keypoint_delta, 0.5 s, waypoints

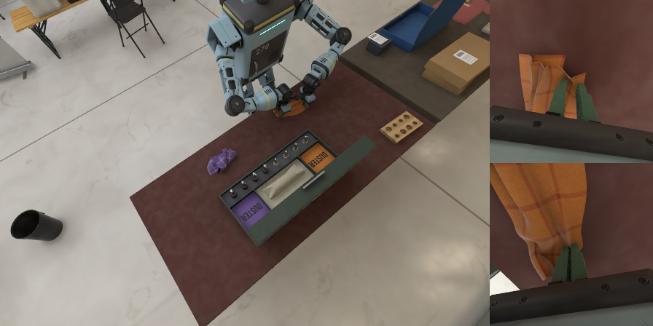R 135 1222 962, -1 100 2, 41 2 -91, 2. L 289 1222 1027, -1 100 2, 37 2 -93, 16. Base. Camera 2036, -8 89 45, 100 9 0

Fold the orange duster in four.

R499503499501500496497500504 L501504499498500507503500494 B500500500
